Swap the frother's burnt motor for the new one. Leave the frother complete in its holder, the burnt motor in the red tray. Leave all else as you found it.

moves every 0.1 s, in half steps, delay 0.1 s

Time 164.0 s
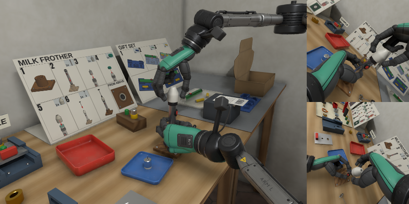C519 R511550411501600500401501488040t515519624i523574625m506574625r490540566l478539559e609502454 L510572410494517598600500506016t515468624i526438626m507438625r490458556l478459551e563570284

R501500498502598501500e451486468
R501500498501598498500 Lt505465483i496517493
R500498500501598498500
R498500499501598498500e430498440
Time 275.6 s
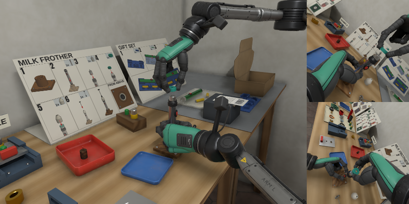C519 R510544411500600500405500469017t516530624i524562626m506561625r490543556l478541551e609500454 L510572409494517598600501506016t515470624i517440626m506439625r490457556l478459551e568571286

R503506502498500503500 Lt502463483i501522491
R502508501
R502510501 Li498519492
R500510500 Li492515494
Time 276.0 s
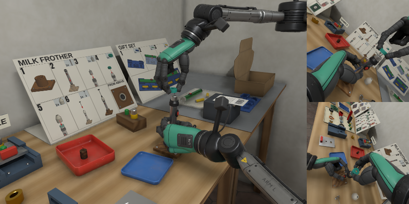C519 R510545411498600498405498469017t516530624i524562626m506561625r490543556l478541551e611501455 L510572409494517598600500506015t515471624i530441626m507440625r490457556l478459551e568571285

R501510498
R501508498 L500502500500500500500i493518493
hold
hold
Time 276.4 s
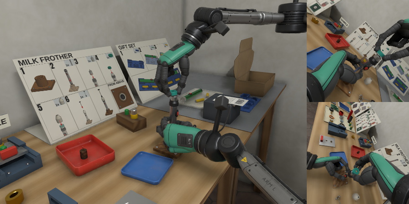C519 R510547411498600498405497468017t515530624i524562626m506562625r490543556l478541551e611502455 L510572410494517598600500506016t513470624i526440626m506439625r490457556l478459551e567571285

R499500502t502518494i497487495m500493497 Lt503468487i496517493m499514493
R499498502 L497502501t503472489i497515494m499513494
R499496502 Lt502475491i498514495m499511495
R500496500i498488496m500494497 L497502498t502476492i498513495m500510496
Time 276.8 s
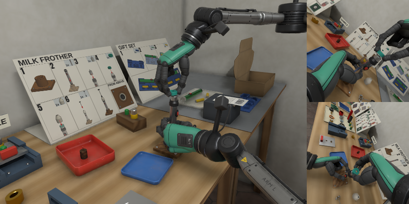C519 R510547411498600498405498469017t515529624i524561626m506561625r490543556l478541551e611502455 L510572410494517598600500506016t513471624i524440626m506439625r490457556l478459551e567571286

Lt502478493i498512496
L498502499t502479493i497511496m500509496
R500498500
Lt501480493i497510496m499508496
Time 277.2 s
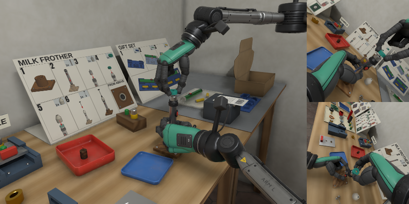C519 R510547411498600498405498468017t515529624i524561626m507561625r490543556l478541551e611502455 L510572409494517598600500506016t514471624i525440626m506439625r490457556l478459551e567571285

Lt501480494m499508497
Lt501481494
hold
Lm500508497
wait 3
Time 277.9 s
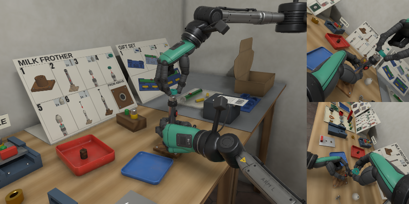C519 R510546411498600498405498469017t515529624i524561626m507561625r490543556l478541551e611502455 L510572409494517598600500506017t514471624i525439626m506439625r490457556l478459551e567571285

R498502499
R498504499
hold
R500502500
R500504500
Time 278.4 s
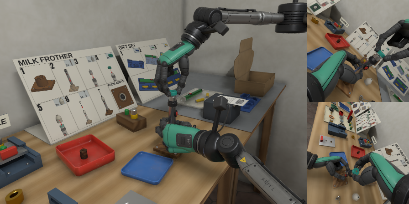C519 R510547411498600498405498469017t515529624i524561626m507561625r490543556l478541551e611502455 L509572409494517598600500506017t514471624i525439626m506439625r490457556l478459551e567571285

hold
R499504502 Lt502482495
R499502502
R500504500
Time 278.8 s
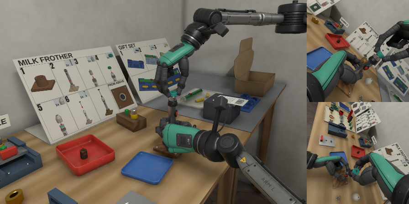C519 R510548411498600498405498469017t515529624i524561626m507561625r490543556l478541551e611502455 L510572409494517598600500506017t514471624i525439626m506439625r490457556l478459551e567571285

hold
R500502500
R500502500
R500504500
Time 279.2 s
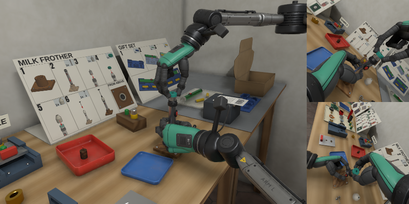C519 R510548411498600498405498469017t515529624i524561626m507561625r490543556l478541551e611503455 L509572409494517598600500506017t514471624i525439626m506439625r490457556l478459551e567571285

R501504498
R500504500
R500504500
R500504500
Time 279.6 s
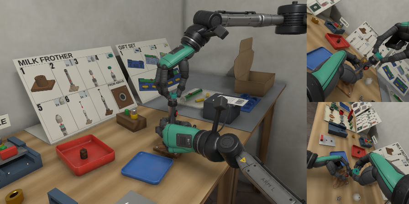C519 R510549411498600498405498469017t515529624i524561626m507561625r490543556l478541551e611503455 L509572409494517598600500506017t514471624i525439626m506439625r490457556l478459551e567571285

R500504500t503519494m500494498
R502504501
R502504501
R502504501
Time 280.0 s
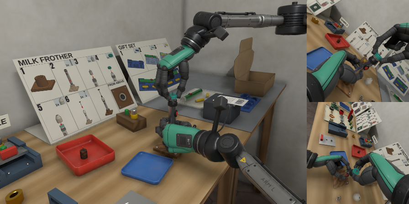C519 R510550411498600498405497468017t516529624i524561626m507561625r490543556l478541551e611503455 L510572409494517598600500506017t514471624i525439626m506439625r490457556l478459551e567571285

R500506500
R500500500 L500500500
hold
Lt503481494i497512496
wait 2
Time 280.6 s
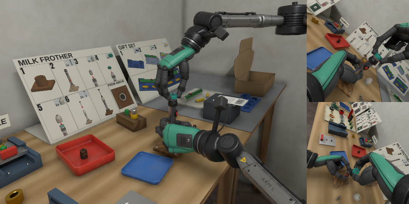C519 R510550411498600498405498468017t516529624i524561626m507561625r490543556l478541551e611504455 L510572409494517598600500506017t514471624i524439626m506439625r490457556l478459551e567571285

hold
Rt502514496i498492497m499496498
Rt501504499i499498499m500499499
Rt500499500i500501500m500501500
Rt500498500i500501500m501501500
Rt500498500i500501500m500502500
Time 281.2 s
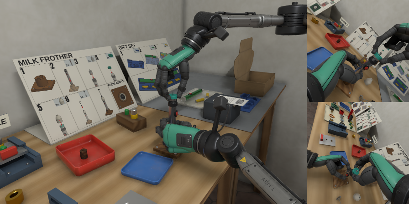C519 R510550411498600498405498469019t516528624i524563626m507562625r490543556l478541551e611504455 L510572409494517598600500506017t514471624i524439626m506439625r490457556l478459551e567571285

Rt500498500i500502500m500503500
Rt500494500i500508500m500507500r500499502l500500502
Rt500490500i500512500m500512500r500498504
Rt499492500r500496505l501498505
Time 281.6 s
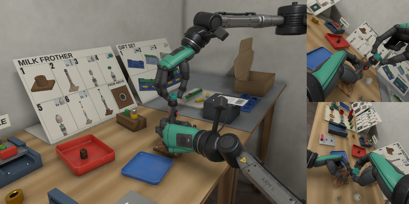C519 R510550411498600498405498469026t516525624i524566626m507566625r490543556l478541552e611504455 L510572409494517598600500506017t514471624i524439626m506439625r490457556l478459551e567571285

Rr500498506l500499503
Rr500500504l501497504
Rr500501503l501499503
Rr500500502
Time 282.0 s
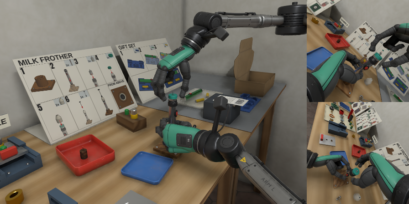C519 R510550411498600498405498469044t515517624i524576626m507576625r490540563l478540556e611504455 L510572409494517598600500506017t514471624i524439626m506439625r490457556l478459551e567571285

Rr500500502l500500502
Rr500500502
Rl500500501
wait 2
R500490500
R499476502
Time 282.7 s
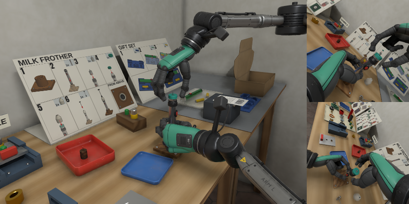C519 R510550411498600498405498469044t515517624i524576626m507576625r490541566l479539559e611504455 L510572409494517598600500506017t514471624i524439626m506439625r490457556l478459551e567571285

R499468502501500498500
R498468499502500497500
R498474499
R500482504501500498500
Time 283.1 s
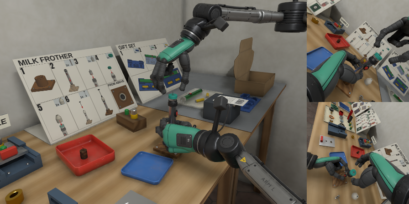C519 R510544411499600499405499469044t515517624i524576626m507576625r490541566l479539559e610501454 L510572409494517598600500506017t514471624i524439626m506439625r490457556l478459551e567571285

R502490517
R505494532
R505496544
R507496550
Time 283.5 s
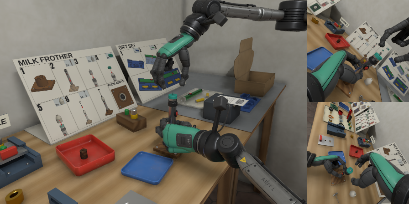C519 R511542415500600500405500469044t515517624i524576626m507576625r490541566l479539559e611501455 L510572409494517598600500506017t514471624i524439626m506439625r490457556l478459551e567571285

R506498547
R504502546
R504510541
R504518541
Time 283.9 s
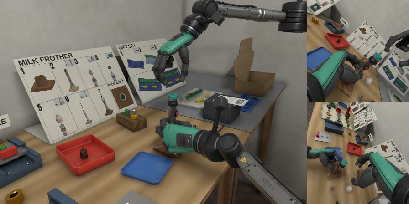C519 R512542425500600499405500468044t515517624i524576626m507576625r490541566l479539559e614502457 L510572409494517598600500506017t514471624i524439626m506439625r490457556l478459551e567571285

R504526541e513506505
R504530541
R503534543
R503538539
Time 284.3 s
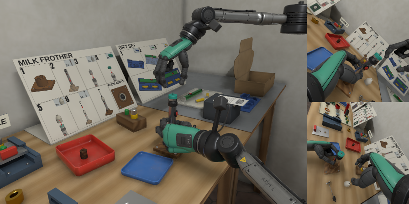C519 R512548433500600499405500468044t515517624i524576626m507576625r490541566l479539559e617503457 L510572409494517598600500506017t514471624i524439626m506439625r490457556l478459551e567571285

R501540535
R498540531
R497540526
R498540520
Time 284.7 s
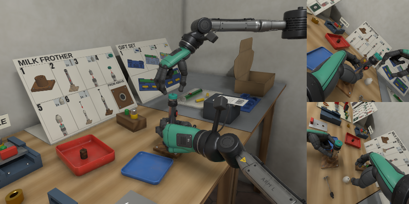C519 R512556440500600499405500468044t515517624i524576626m507576625r490541566l479539559e618507458 L510572409494517598600500506017t514471624i524439626m506439625r490457556l478459551e567571285

R500542516
R499542513
R498544512
R499546511e495510497
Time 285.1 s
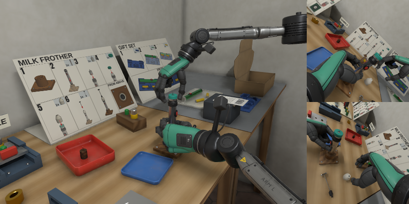C519 R512564443500600499405500468044t515517624i524576626m507576625r490541566l479539559e618511457 L510572409494517598600500506017t514471624i524439626m506439625r490457556l478459551e567571285

R501544510e499514497
R502542508500500500500e497516496
R502542505
R498542503
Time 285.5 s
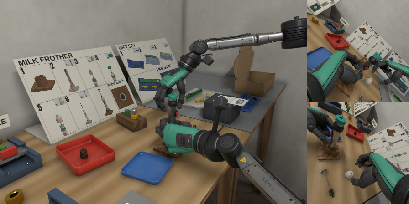C519 R512573445500600499405500468044t515517624i524576626m507576625r490541566l479539559e617514456 L510572409494517598600500506017t514471624i524439626m506439625r490457556l478459551e567571285

R499540502
R498536499
R500534500
R498532499
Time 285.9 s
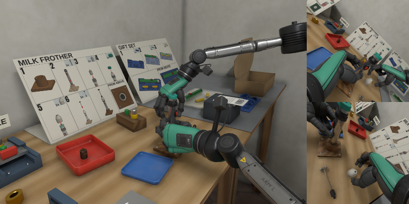C519 R512581446500600499405500468044t515517624i524576626m507576625r490541566l479539559e616518455 L510572409494517598600500506017t514471624i524439626m506439625r490457556l478459551e567571285

R500528500
R500528500
R500520500 Lt502482494i498513495m500507497
hold
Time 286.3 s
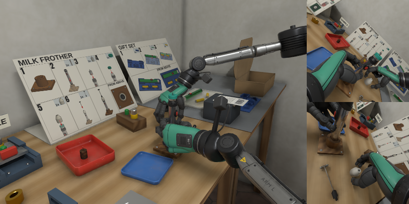C519 R512587446500600499405500468044t515517624i524576626m507576625r490541566l479539559e616521454 L510572409494517598600500506017t514471624i524439626m506439625r490457556l478459551e567571285

hold
hold
R500502500t500504500i500495500m499497501
R500504500t500505500i500494500m499495501
R500508500t500505500i500493500m500495500
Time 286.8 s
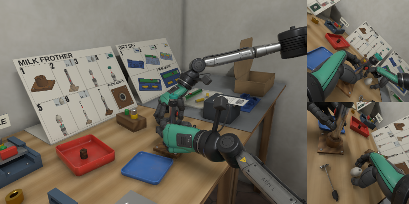C519 R512588446500600499405500468043t515518624i524575626m507576625r490541566l479539559e615522453 L510572409494517598600500506017t514472624i525440626m506439625r490457556l478459551e567571285

R499508502t500505500i500493500m500494500
Rt500504500i500493500m500494500
Rt500504500i500493500m500494500
Rt500502500i500498500m500494500
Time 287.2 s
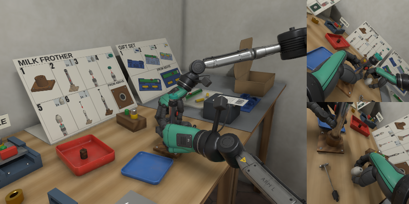C519 R512589446500600499405500468029t515523625i524566626m506569626r490541566l479539559e615522453 L510572409494517598600500506017t514472624i525440626m506439625r490457556l478459551e567571285

Rt500500499i500499499m500494499
Rt500504499i499495499m500498499
Rt501512498i499492498m500497498r500500498l500501499
Rt501516497i499491498m500496498r500500497l501500497
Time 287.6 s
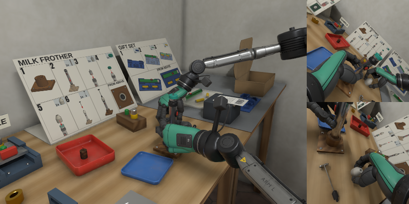C519 R512589446500600499405500468027t515522624i524564626m506564626r490541566l479539559e615522453 L510572409494517598600500506017t514472624i525440626m506439625r490457556l478459551e567571285

hold
Rm500495498r500500497l501501497
Rr500500497l501500497
Rt502515497m499494498
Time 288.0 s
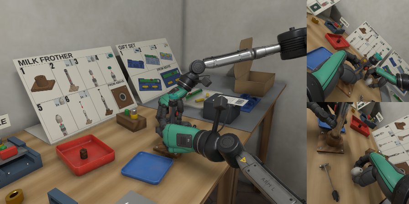C519 R512589446500600499405500468024t514524624i524563626m507564625r490540563l479539556e615522453 L510572409494517598600500506017t514472624i525440626m506439625r490457556l478459551e567571285

Rr500500497l500500498
Ri498491497l500500498
Rt502515496m500494498r500501497
Rl500501498
hold
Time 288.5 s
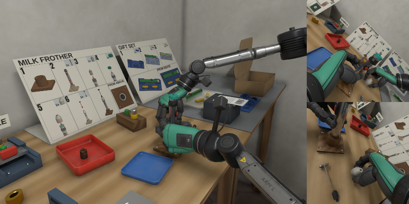C519 R512589446500600499405500468024t514524625i524563626m506564625r490540559l479539553e615522453 L510572409494517598600500506017t514472624i525440626m506439625r490457556l478459551e567571285

Rt503516496r499501498
Rt503517496i498490497l500501499
hold
R500492500t502518496m500493498r500502499
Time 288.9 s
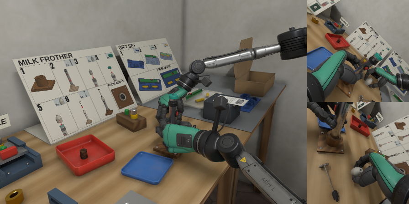C519 R512589446500600499405500468024t515524624i524563626m506564625r490542557l479541551e615522453 L510572409494517598600500506017t514472624i525440626m506439625r490457556l478459551e567571285

R500482500l500501500
R500470500t502518495i499489497m500493497 Lt503481494m500506498
R502466501e502478508
R502464501501500498500t502519495
